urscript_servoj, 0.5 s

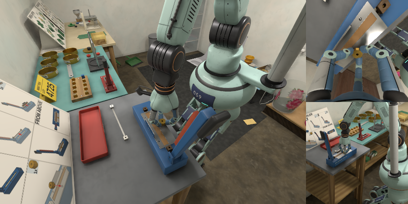R joints -11 17 126 -4 28 -166, 354 70 78, 0 0 -100, -100 -1 0, 18, tips 0 -17 145, 19 5 146, -9 12 145. Torso joints 218. Base. Camera 586 341 498, -42 -61 -67, -81 58 -2
servoj([-0.1834, 0.2948, 2.1939, -0.0740, 0.4819, -2.9011])
rq_move(222)
set_thumb([0.000, -0.017, 0.145])
set_index([0.019, 0.005, 0.146])
set_middle([-0.009, 0.012, 0.145])
set_torso([0.218])
set_base([0.000, 0.000, 0.0000])

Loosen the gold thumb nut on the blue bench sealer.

servoj([-0.1804, 0.2897, 2.1948, -0.0719, 0.4868, -2.8987])
rq_move(188)
set_thumb([0.000, -0.030, 0.146])
set_index([0.028, 0.012, 0.147])
set_middle([-0.024, 0.017, 0.146])
set_base([0.000, 0.000, -0.0001])
